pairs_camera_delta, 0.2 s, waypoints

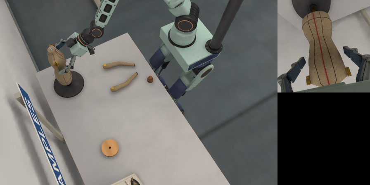R -412 -154 1272, -78 50 39, 35 85 -39, 132. Base. Camera 1344, 1 -42 -91

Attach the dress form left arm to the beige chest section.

position x=+5 y=-3 z=+0 rotation rx=+0.1 ry=+0.0 rz=+0.0 | base forward=+0 left=+0 turn_left=+0.0
